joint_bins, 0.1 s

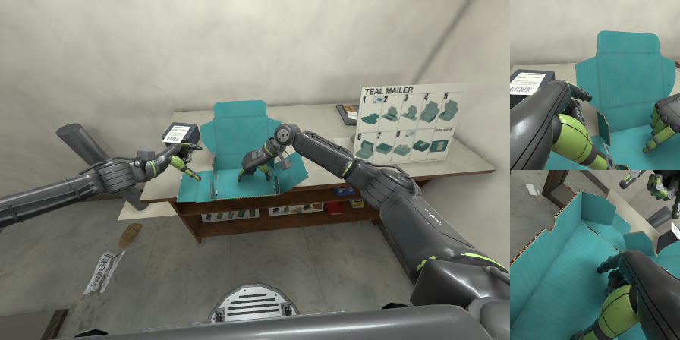R joints 62 25 -66 78 89 -67 -47, 507 -26 834, 1 1 -100, 1 100 1, 68, tips 16 -11 122, 15 101 125, 6 43 75, -10 41 66, -22 39 60. L joints 78 67 -97 116 28 -17 104, 509 156 936, 18 -71 -68, -98 -4 -22, 72, tips 15 12 123, 15 -105 124, 6 -44 74, -10 -40 67, -21 -39 60. Torso joints 385. Base. Head -4 49. Camera 99 -4 1351, 66 -5 -75, -7 -100 0

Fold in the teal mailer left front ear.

128 128 128 128 128 128 128 142 128 128 128 128 128 128 128 128 128 128 128 128 128 128 128 127 128 126 123 134 140 129 190 128 128 128 128 128 128 128 128 128 128 128 128 128 128 128 128 128 128 128 128 128
